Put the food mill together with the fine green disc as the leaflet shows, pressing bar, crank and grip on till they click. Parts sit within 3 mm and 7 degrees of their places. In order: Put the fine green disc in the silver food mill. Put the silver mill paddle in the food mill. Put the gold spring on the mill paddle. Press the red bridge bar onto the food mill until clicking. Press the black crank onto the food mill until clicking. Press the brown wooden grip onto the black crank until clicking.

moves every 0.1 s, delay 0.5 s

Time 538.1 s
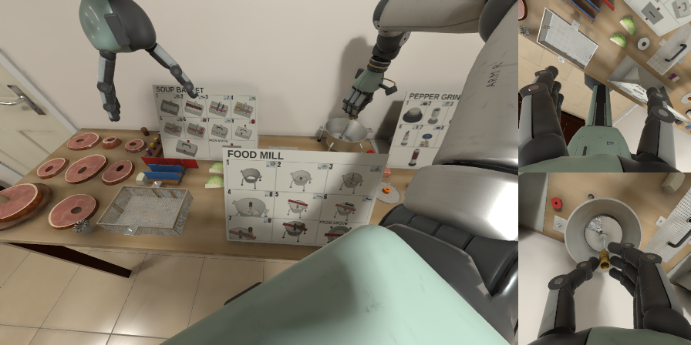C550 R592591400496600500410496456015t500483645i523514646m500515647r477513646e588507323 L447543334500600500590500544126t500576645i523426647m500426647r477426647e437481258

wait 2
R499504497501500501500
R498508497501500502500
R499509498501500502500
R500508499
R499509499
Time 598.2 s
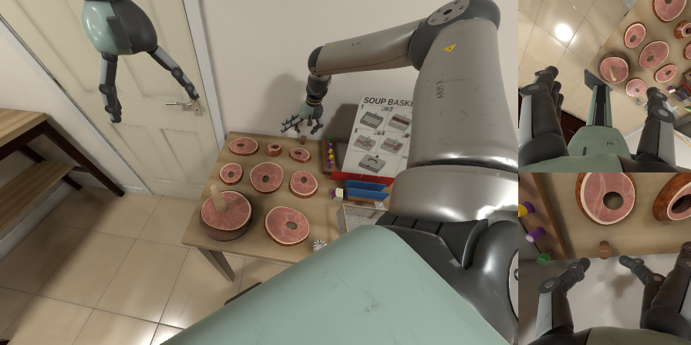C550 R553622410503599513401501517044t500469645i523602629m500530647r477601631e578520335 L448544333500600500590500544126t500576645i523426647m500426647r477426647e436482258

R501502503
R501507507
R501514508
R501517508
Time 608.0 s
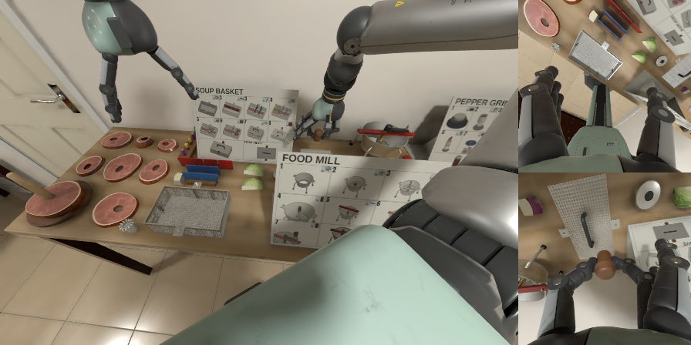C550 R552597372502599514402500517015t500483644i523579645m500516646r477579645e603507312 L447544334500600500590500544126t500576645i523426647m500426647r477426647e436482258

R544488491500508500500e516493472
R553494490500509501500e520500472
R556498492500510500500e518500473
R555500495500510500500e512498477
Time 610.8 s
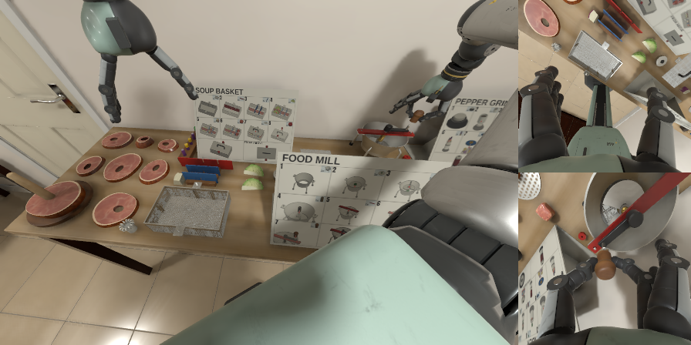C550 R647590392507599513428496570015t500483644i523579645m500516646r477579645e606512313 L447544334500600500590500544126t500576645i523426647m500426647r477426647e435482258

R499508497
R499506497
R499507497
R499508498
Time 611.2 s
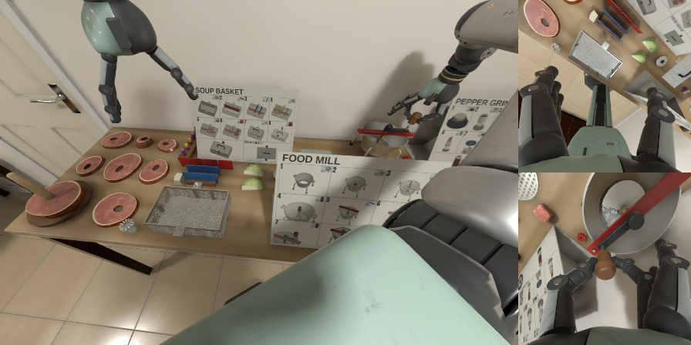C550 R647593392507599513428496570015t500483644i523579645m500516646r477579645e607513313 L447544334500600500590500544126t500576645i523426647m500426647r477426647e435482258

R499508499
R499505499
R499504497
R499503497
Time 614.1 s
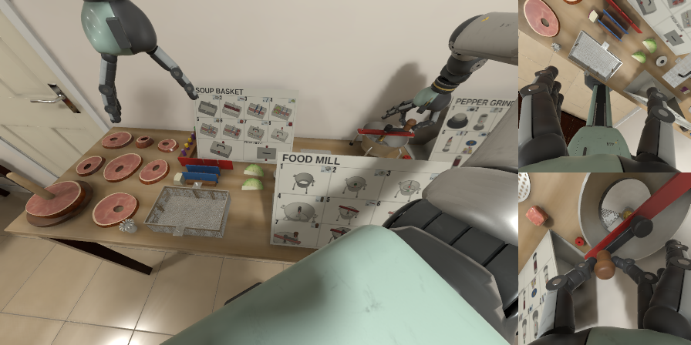C550 R646599392507599514429495570019t500480645i523590639m500517646r477590639e609516312 L447544334500600500590500544126t500576645i523426647m500426647r477426647e435482258

R499498498m500497499
Rt500501500m500499500
Rt500499500i500500501m500501500r500500501
hold
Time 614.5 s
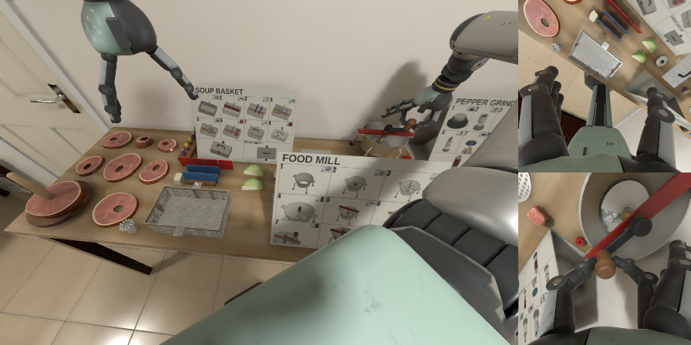C550 R646599391507599514429495570019t500480645i523593637m500517647r477594636e609516312 L447544334500600500590500544126t500576645i523426647m500426647r477426647e435482258

Rt500498500m500501500
Rm500501500
Rt500497500m500503500
Rt500494500i500503498m500507500r500503498
Rt500491500i500505495m500509500r500506495
Rt500492500i500505496m500508500r500506495
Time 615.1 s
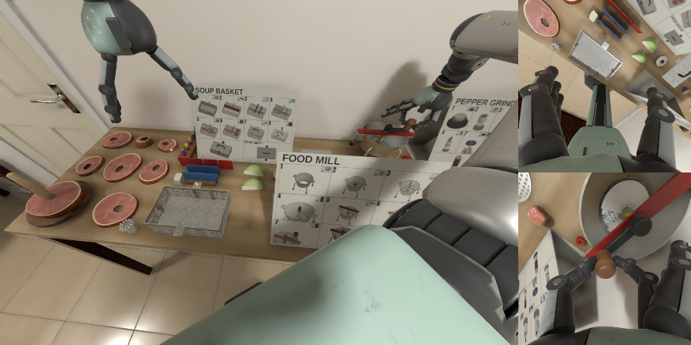C550 R646599392507599514429495570021t500480645i523594636m500519647r477594636e609516312 L447544334500600500590500544126t500576645i523426647m500426647r477426647e435482258

Ri500504497r500505495
Rr500504497
Ri500504497
Ri500504496
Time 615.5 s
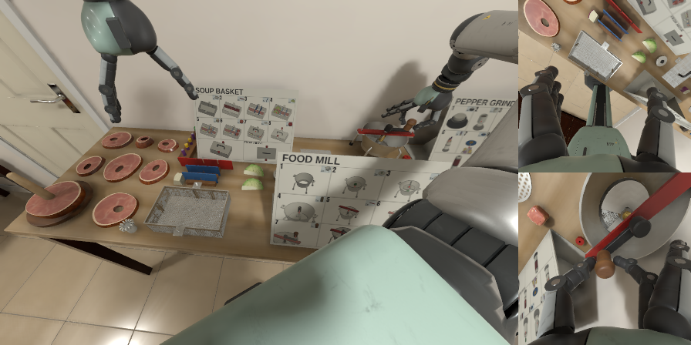C550 R646599392507599514429495570027t500477645i523594636m500522647r477595636e609516312 L447544334500600500590500544126t500576645i523426647m500426647r477426647e435482258

hold
R499497498
R499494498
R500489498i500501499
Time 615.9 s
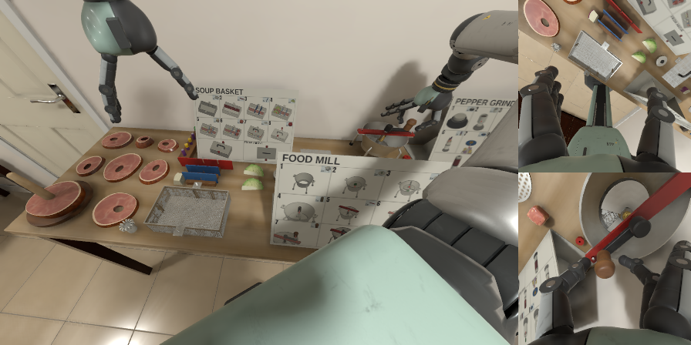C550 R646599392507599514429495570042t500469645i523598633m500529647r477601631e609516312 L447544334500600500590500544126t500576645i523426647m500426647r477426647e435482258

R500485498
R499479498
R498473497
R499467498
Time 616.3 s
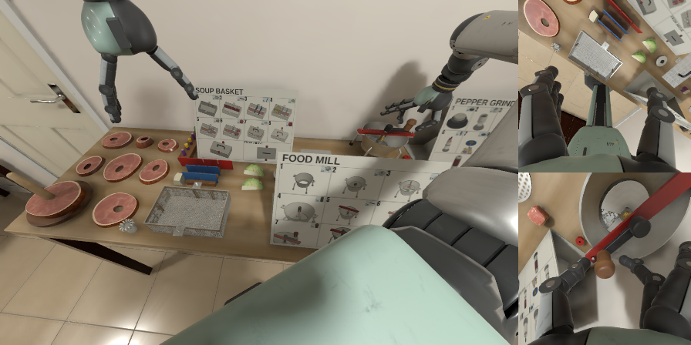C550 R646598392507599514429495570043t500469645i523601630m500530647r477602630e609516312 L447544334500600500590500544126t500576645i523426647m500426647r477426647e435482258

R500465498
R499468498
R499474498
R499481498
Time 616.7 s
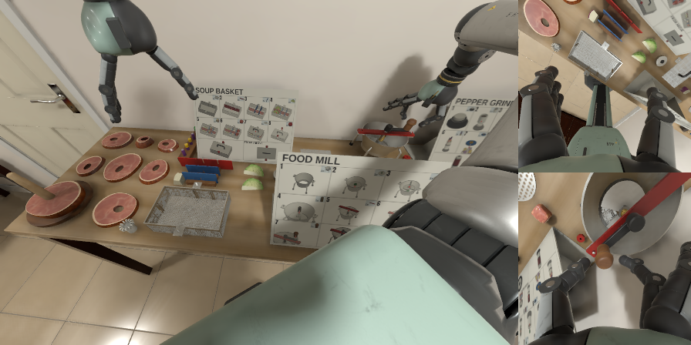C550 R646593392507599514429495570043t500469645i523602629m500530647r477602630e608513312 L447544334500600500590500544126t500576645i523426647m500426647r477426647e435482258

R500488497
R500494497
R499497498
hold
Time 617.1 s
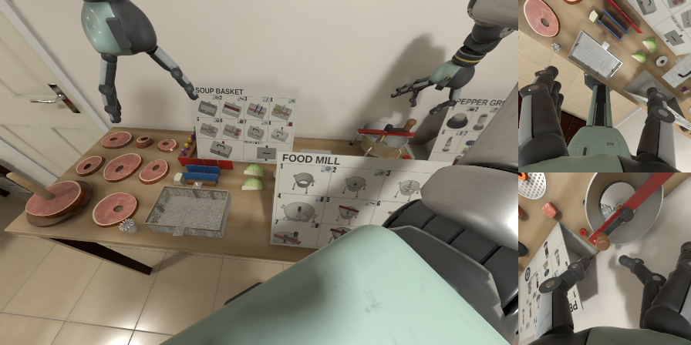C550 R646579392507599514429495570043t500469645i523602629m500530647r477602630e602508313 L447544334500600500590500544126t500576645i523426647m500426647r477426647e435482258

hold
hold
hold
R500499497
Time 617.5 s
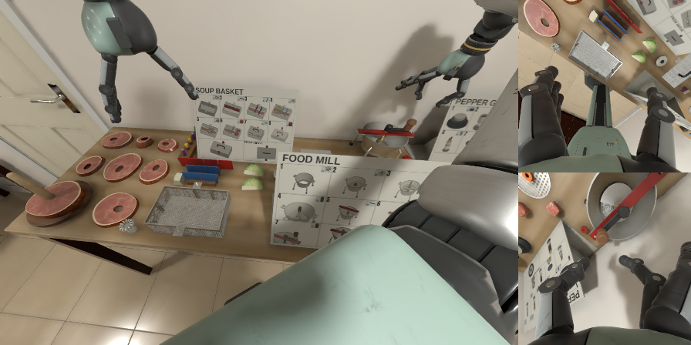C550 R647574391507599514429495570043t500469645i523602629m500530647r477602630e600506314 L447544334500600500590500544126t500576645i523426647m500426647r477426647e435482258

R500499496
hold
hold
R499499498
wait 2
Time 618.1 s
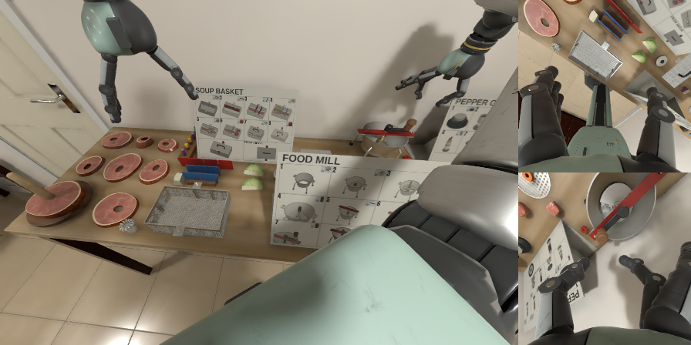C550 R646573391507599514429495570043t500469645i523602629m500530647r477602630e600506314 L447544334500600500590500544126t500576645i523426647m500426647r477426647e435482258

hold
hold
hold
hold
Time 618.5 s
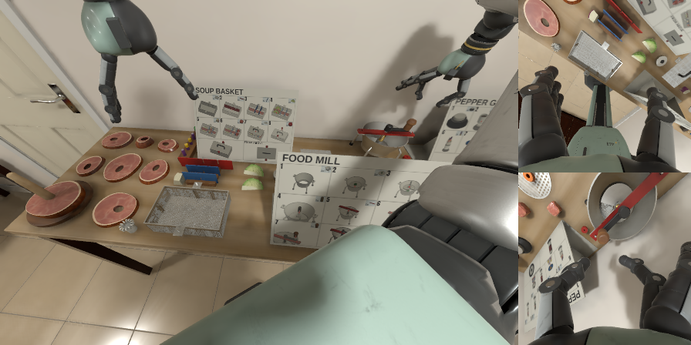C550 R647573391507599514429495570043t500469645i523602629m500530647r477602630e600506314 L447544334500600500590500544126t500576645i523426647m500426647r477426647e435482258

hold
hold
hold
hold
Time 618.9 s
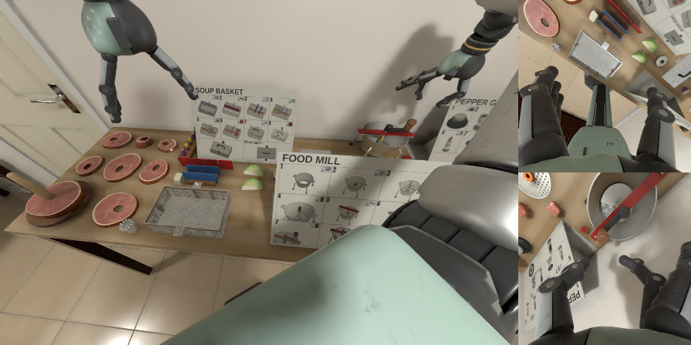C550 R647574391507599514429495570043t500469645i523602629m500530647r477602630e600506314 L447544334500600500590500544126t500576645i523426647m500426647r477426647e435482258

done
